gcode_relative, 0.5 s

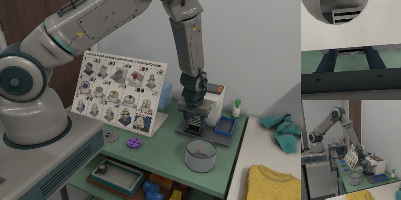R 505 -293 64, 30 0 -95, 0 -100 0, 51. Base. Camera -264 -489 582, 79 40 -47, 45 -89 0

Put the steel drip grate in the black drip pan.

G91 G1 X1.7 Y0.2 Z-4.5 A0.0 B0.0 C0.0 S45.8
